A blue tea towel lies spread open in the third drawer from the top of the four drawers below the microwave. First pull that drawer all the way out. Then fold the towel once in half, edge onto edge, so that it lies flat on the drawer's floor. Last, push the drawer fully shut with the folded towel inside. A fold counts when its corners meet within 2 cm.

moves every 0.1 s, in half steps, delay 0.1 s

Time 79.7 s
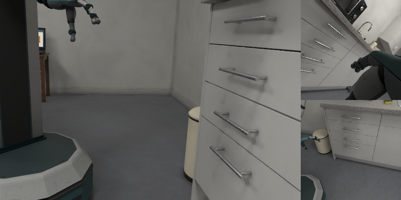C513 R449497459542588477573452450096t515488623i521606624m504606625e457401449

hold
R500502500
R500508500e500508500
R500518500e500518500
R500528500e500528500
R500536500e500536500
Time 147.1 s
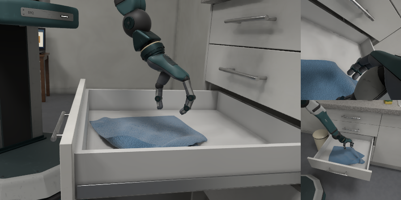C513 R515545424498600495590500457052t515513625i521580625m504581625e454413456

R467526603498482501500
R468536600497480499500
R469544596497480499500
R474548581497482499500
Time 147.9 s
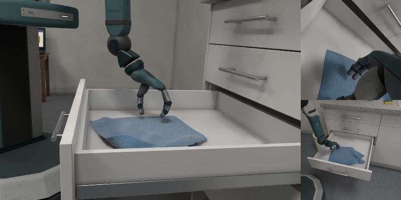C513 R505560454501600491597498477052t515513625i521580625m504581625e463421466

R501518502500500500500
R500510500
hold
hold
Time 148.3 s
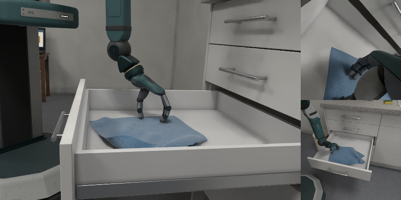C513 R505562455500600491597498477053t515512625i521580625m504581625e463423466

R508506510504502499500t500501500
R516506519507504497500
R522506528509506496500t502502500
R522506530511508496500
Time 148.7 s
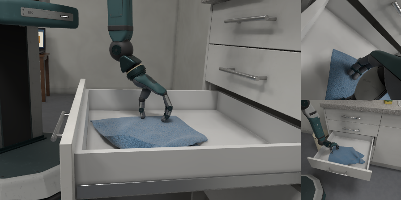C513 R507562458501600495597498475053t512512624i521580625m504581625e464423468

R523506532511508496500t504502500
R523506532511508496500
R523506532510508494500t505502500
R523506532510508494500
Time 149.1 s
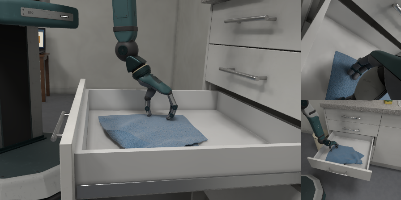C513 R512562464503600503595498470052t514513624i521580625m504581625e465424472

R520506529510508494500t505502500
R516506526509506495500
R511506517505504496500t503501501
Rt502500501
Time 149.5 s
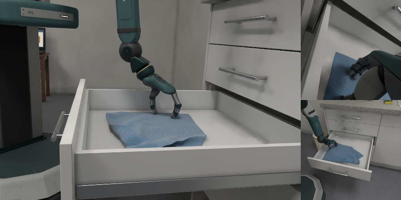C513 R516562469506599509594497466050t517515624i521580625m504580625e466425475

Rt501500501
hold
Rt500499500
R499506498
R499494498
R497480499t500498500
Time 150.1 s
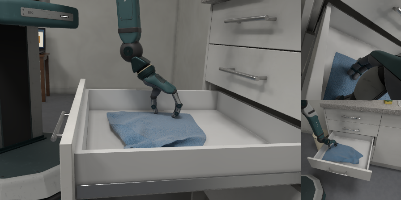C513 R516562470506599509594498466051t517514624i521580625m504580625e466424475

R499480498t499499500
R499488498
hold
Rt499500500
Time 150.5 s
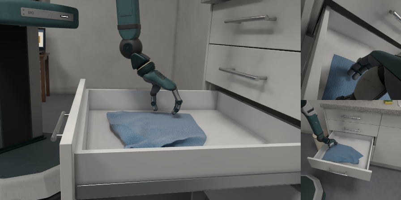C513 R516559470507599509594497466052t516513624i521580625m504580625e466422475

Rt499504500i500496500m500496500
R501484491500502500500t499512500i500488500m500488500
R502464478500506500500t500512500i500488500m500488500
R506460448502512499500t500501500i500499500m500499500
R509472419502518499500t501505499i500497499m500498499
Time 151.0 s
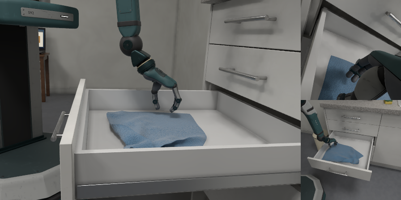C513 R516555467507599509593497463031t515523625i521569625m504570625e463417473

R511482401503520501500t500501500i500499500m500499500
R513482396503522501500t500505499i500495499m500496499
R512482392503522501500t500507498i500494499m500496499
R512484392501520502500t500501500i500499500m500498500
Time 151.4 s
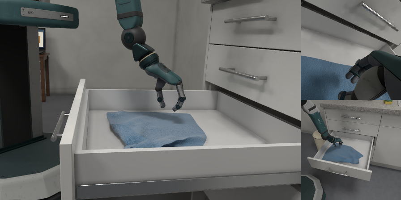C513 R519551447508599510586498450027t515526624i521568625m504569625e459416463

R509488391500520500500t500500501m500500501
R507494392502520499500t500497501i500501501m500500501
R507500392501520497500t500501500i500499500
R507506392501518497500t500500501i500499500
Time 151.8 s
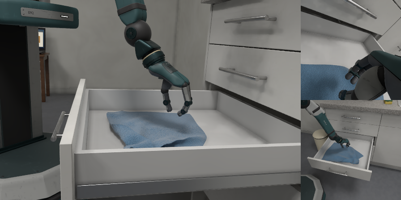C513 R521549426509599510578499438026t515527624i521567625m504568625e456419454

R506514393499518496500t500500501
R504518393499518496500i500501500
R503520398499516496500
R504520404499516496500t500500499
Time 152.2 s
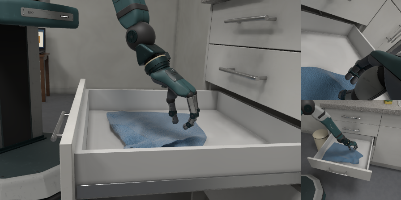C513 R523551405512599509570498428025t515527625i521567625m504567625e454428445

R501518420498514494500
R501512437499510496500
R501506463
R498502484499502498500
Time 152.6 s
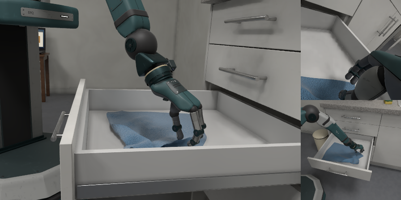C513 R524555390515599507563496423025t515527624i521567625m504567625e452436440

R499500496
hold
R500502500
R494514500
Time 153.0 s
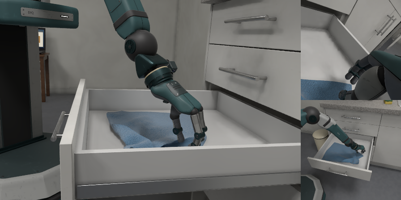C513 R524555389516599507563496422025t515527624i521567625m504567625e452436440

R489528500
R489532500500500500500
R492526501
R494522500
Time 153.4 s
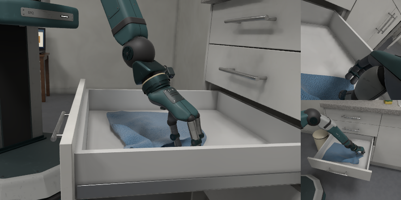C513 R522560389515599507563495422025t515527624i521567625m504567625e452440439

R497518499
R500510500
R500506500
R506504500499496503500t500502500
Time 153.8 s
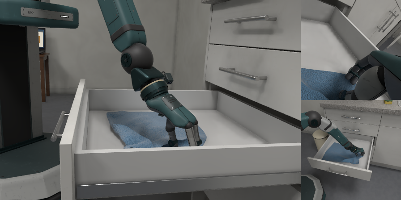C513 R522562389516599506563495422025t515527624i521567625m504567625e452442439

R516504496497490508500t500506499i500497500m500499500
R528504494494484511500t501509498i499495499m500498499
R537504490492480512500m500498500
R542504488490478513500t500503499
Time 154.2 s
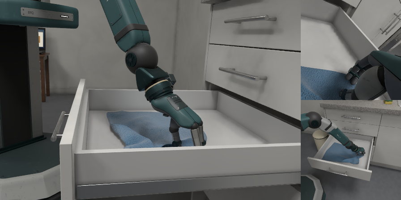C513 R525563387510599504569496428016t516533623i521564625m504564624e453446440

R544502487490476513500t499499501i500501500
R546502491487474511500t499497501m500501501
R545504495487474510500
R544504498486474508500t500498501i501501501
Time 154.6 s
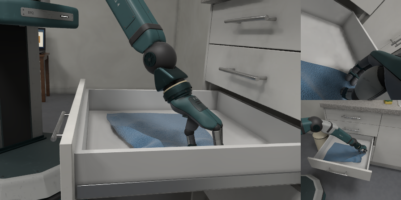C513 R534563385501600497581498441016t515532623i521564624m504563625e455455441

R545504500486476508500t500495501i501503501m500503500
R539504502489480504500t501494501
R529506504491486504500
R516506502494492500500
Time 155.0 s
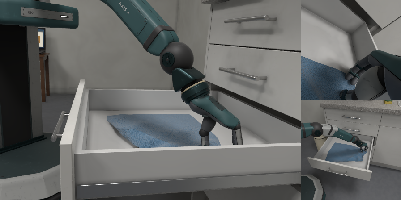C513 R542562384497599489589498454025t514526624i521566625m504566625e455465444

R507506502
Rt503500500
R501506502500500500500t503501500
Rt503502500
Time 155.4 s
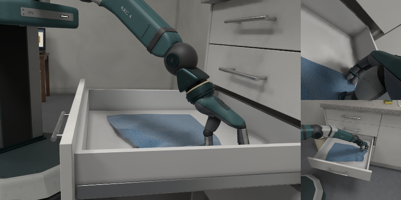C513 R543562384497599487590497457027t514524624i522566625m504566625e455467445

hold
R501506502t503503500
R507506508500498500500
R515506516498496501500t503503500
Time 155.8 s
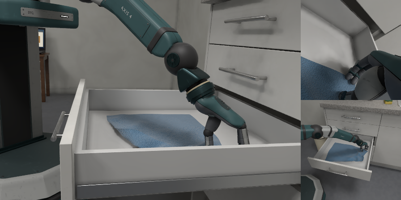C513 R544562385496599487590498457025t514526624i522567625m504566625e455467445

R521506522497494499500
R522506524497494499500t503501501
R522506524498494501500
R519504521498494501500
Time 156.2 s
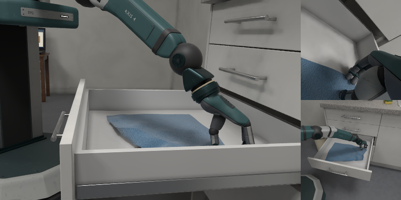C513 R548562389497599485592497462024t515528625i522567625m504566625e456471448

R512492515t503500500
R502476510
R485458506502504499500
R468448506504508499500t499499500
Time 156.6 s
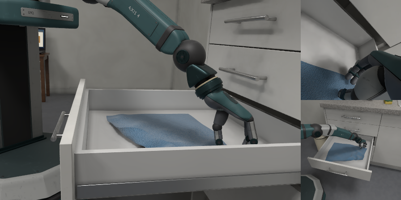C513 R548558391497599485593497463024t518528625i522567625m504566625e458461447

R452452508506512500500t498499500
R442460510508514499500
R436466507511516500500
R436466507511516500500
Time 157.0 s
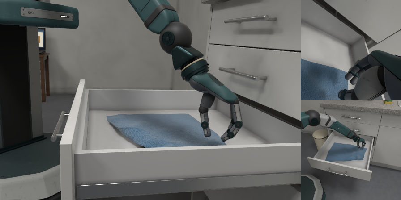C513 R537549393498599490589498454024t516527625i522567625m504566625e457439445

R445470506509514501500
R455476505507512502500t499500500
R471488503
hold
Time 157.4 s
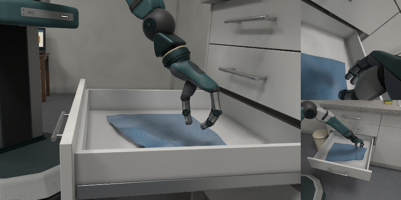C513 R528544394497600495585500447024t515527625i522567625m504566625e454428445

R497500499
R499500498500500500500
hold
hold
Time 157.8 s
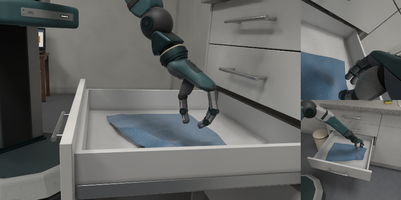C513 R528545394497600495585500447024t515527625i522567625m504566625e453428444

R499500503500494504500t500497500i500503500m500503501
R497500508498486511500
R492502512496478519500
R491502514495474521500m500501500
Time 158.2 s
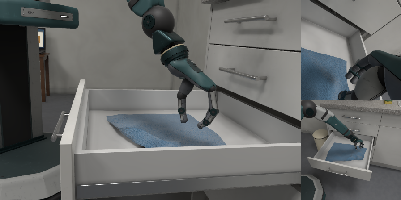C513 R527545395490599493589506455030t515524625i522569625m504569626e454428445

R489502515495472521500
R488502518496470523500
R487504516496468523500
R489504515496468523500
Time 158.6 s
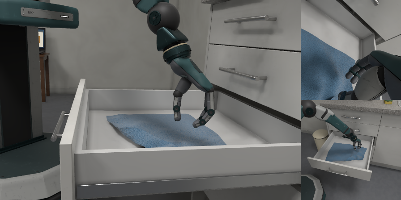C513 R524545398477596486595519474030t515524625i522569625m504569626e455428446

R487506516498468522500
R486506514497468520500
R485510512499468520500
R485512512499468520500
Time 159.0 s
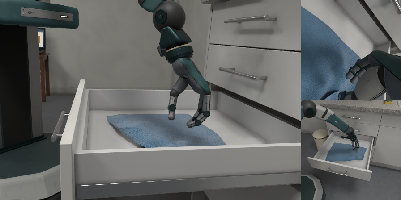C513 R520546401467592478594533495030t515524625i522569625m504569626e456429447

R485516510502468521500
R484516508501466519500
R483520507501466519500
R483522507503466518500
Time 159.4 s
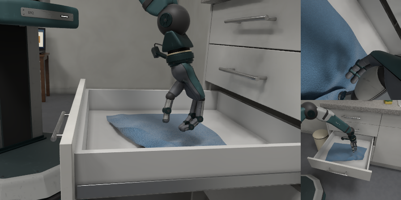C513 R517550402461587469587546517030t515524625i522569625m504569626e457433447

R483524507503466518500
R481524507505466518500
R481522505505468518500
R482520505506470515500
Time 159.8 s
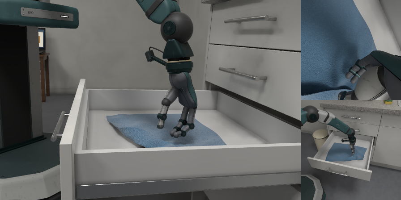C513 R513554404458583462574555538030t515524625i522569625m504569626e458439447

R486516503504476511500
R490510502503482507500
R496506500
hold
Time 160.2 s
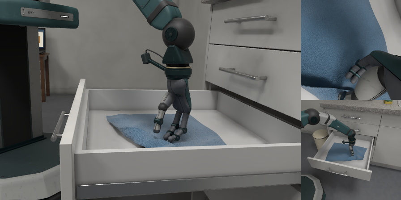C513 R511557404459581458565558549030t515524625i522569625m504569626e458442447

R500500500501500502500
hold
R500500500500500500500
hold
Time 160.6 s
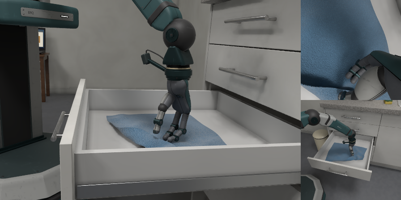C513 R511557404458581458565558549030t515524625i522569625m504569626e458443447

hold
R490504491
R481506484
R474506478
R476502477
